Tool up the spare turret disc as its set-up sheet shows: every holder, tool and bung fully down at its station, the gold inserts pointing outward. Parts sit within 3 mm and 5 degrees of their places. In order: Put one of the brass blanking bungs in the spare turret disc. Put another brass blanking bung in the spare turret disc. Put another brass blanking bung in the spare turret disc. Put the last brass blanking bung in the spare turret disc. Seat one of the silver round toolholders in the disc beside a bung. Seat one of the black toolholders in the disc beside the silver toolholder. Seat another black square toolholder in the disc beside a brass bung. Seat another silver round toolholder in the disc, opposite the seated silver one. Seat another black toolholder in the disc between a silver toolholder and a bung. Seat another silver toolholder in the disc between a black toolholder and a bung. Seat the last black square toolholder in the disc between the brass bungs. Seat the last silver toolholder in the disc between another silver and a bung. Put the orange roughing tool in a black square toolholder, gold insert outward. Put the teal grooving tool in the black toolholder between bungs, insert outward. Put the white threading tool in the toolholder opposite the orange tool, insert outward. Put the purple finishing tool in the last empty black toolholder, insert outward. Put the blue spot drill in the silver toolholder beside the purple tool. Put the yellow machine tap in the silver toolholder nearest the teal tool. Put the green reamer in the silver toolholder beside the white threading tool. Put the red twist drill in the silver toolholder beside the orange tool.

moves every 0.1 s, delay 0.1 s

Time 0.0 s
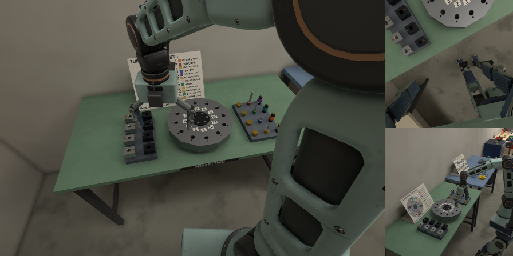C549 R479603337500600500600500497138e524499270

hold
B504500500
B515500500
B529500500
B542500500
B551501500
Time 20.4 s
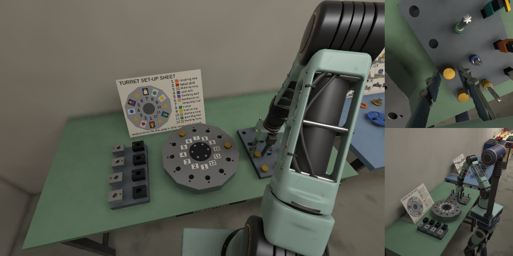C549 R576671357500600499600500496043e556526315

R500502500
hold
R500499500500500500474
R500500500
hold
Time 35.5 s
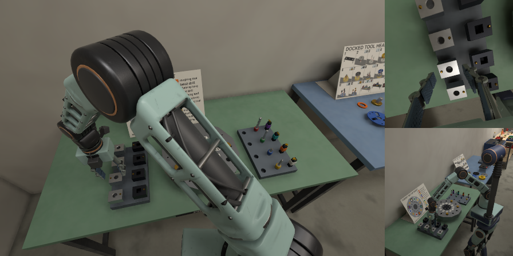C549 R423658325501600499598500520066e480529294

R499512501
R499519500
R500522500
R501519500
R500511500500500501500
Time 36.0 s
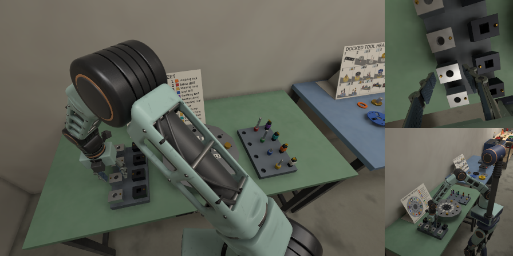C549 R422666325501600500598499521066e477534295

R500505500
hold
hold
R500500500500500500474
hold
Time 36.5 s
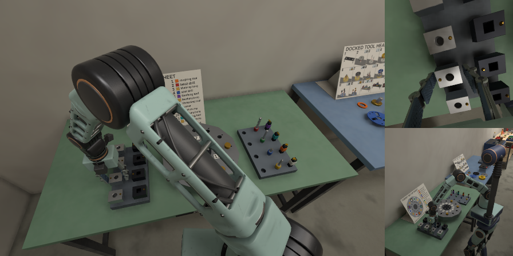C549 R423669325500600500598500521066e476535296

hold
hold
hold
hold
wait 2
R500494500
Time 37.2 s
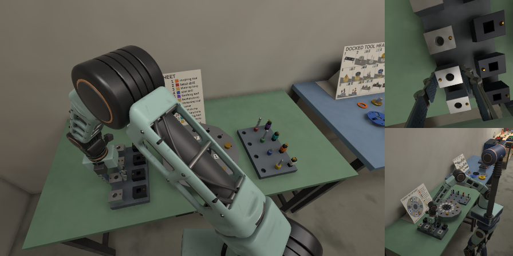C549 R422669325500600500598500521052e476535296

R500485500
R500470500
R501457500500499500500
R506450500500497500500
R514449500500495500500
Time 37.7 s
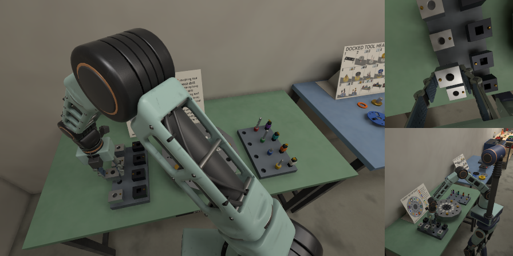C549 R423655325500600500598500522052e480529294

R528458499500490500500
R539468500500485500500
R550478500500481499500
R556485500499478499500
R559493500499477499500
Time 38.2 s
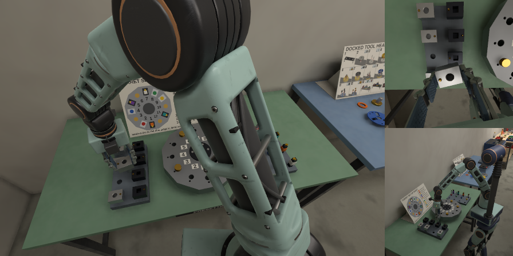C549 R443637325500600500588500547052e499513288

R559498500500477499500
R560503499500477499500
R559506499500477499500
R558510500500477499500
R557513500500478499500
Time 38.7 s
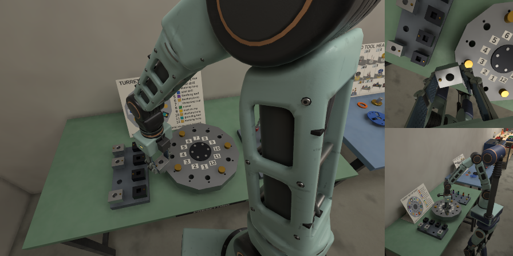C549 R475638325499600500560500580052e517504283

R552514500500480499500
R542513500500484499500
R529513500500489499500
R517511500500493499500
R507505500
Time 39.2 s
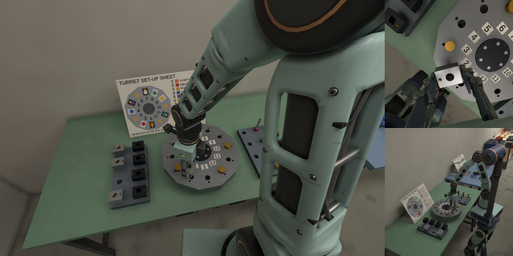C549 R498647325499600500533500594052e526503284

R502500500500499499500
R500499499
hold
hold
R500500500
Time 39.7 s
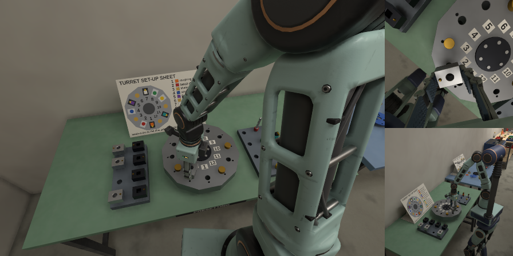C549 R499648325500600500531500595052e526504285

R499502499
R499505499
R500507499
R500509500
R500513500
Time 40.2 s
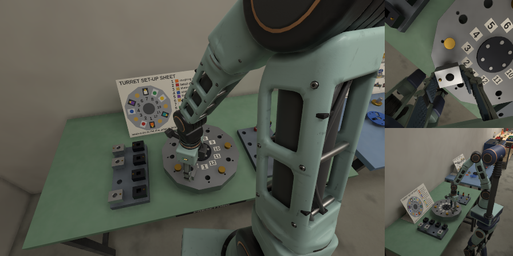C549 R499651324500600500531500595052e525505288

R500516500
R500517500
R500513500
R499507500
R500502500
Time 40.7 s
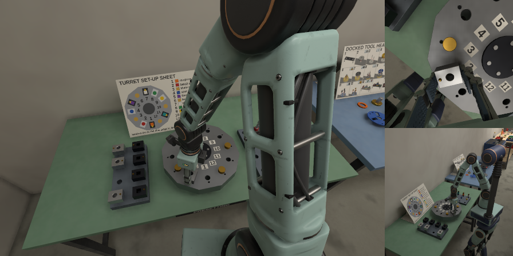C549 R499660324500600499531501595052e522509296

hold
hold
R500502500500500500511
hold
R500501500
R500499500
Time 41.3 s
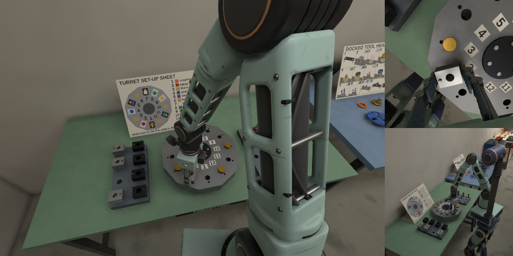C549 R499660325500600499531501595059e521510297

R500498499
R500497500
R500494500
R500489500
R500480500
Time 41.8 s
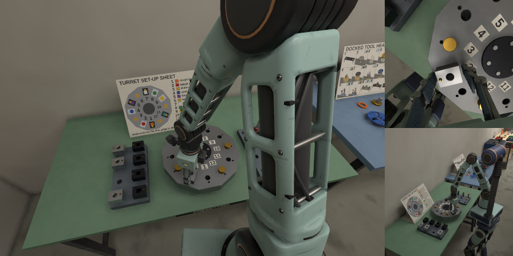C549 R499658325500600499531500595063e522509295

R499473499500499500491
R494477498500498500500
R486486496500496500500
R473496494499492500500
R461502491499488500500
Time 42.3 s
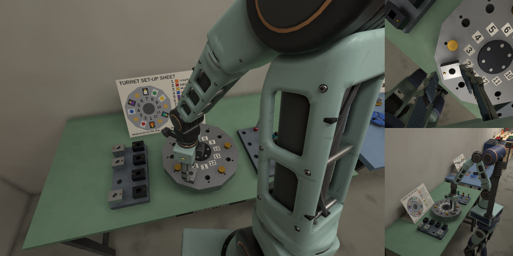C549 R496648324500600500528500596054e525504286

R451508487500485500500
R444512485500484500500
R442514485500483501500
R443515486500483501500
R450514487500485501500
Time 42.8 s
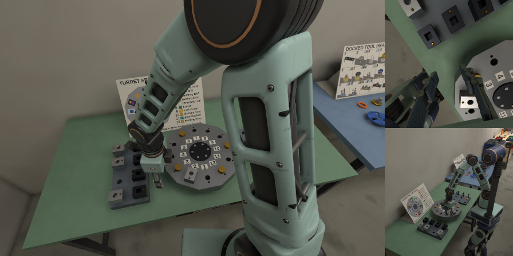C549 R469652317501600499500501600054e511510292

R459512489500488501500
R472508493500492501500
R483505496500495501500
R493502498
hold
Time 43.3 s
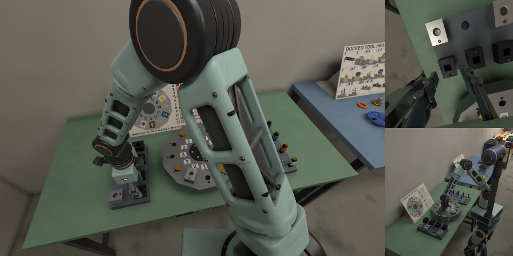C549 R450658312501600499480501598054e499517296

hold
hold
R500506500
R499512500
R499519500
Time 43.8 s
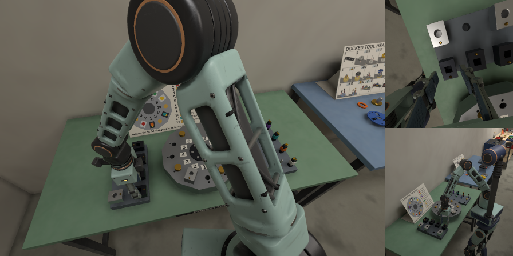C549 R449659312500600499480501598054e498518296

R500523500501500500500
R500518500
R500511500
hold
R500501500
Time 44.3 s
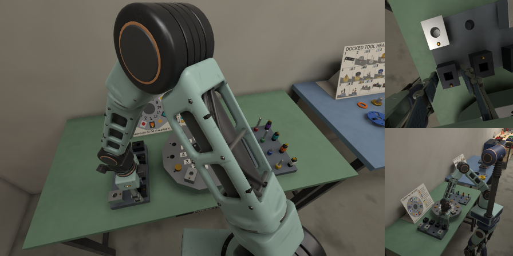C549 R449668312500600500480500598054e492523299

hold
R500500500500500500474
hold
hold
hold
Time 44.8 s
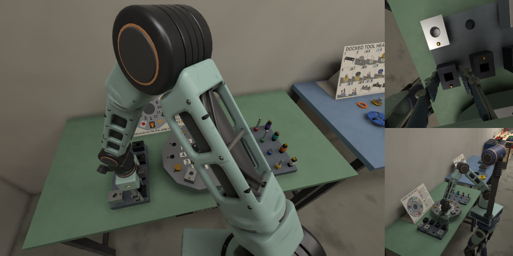C549 R449669312500600500480500598042e492523299

hold
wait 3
R500495500
R500489500
R500478500
R501469500
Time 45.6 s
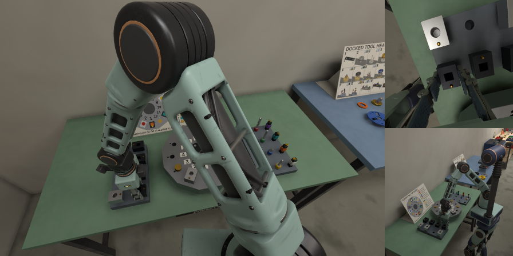C549 R449667311500600500480500598040e493522298

R506462501500504500500
R515461503500510500500
R529463505500519500500
R542465508499528500500
R554467510499535500500
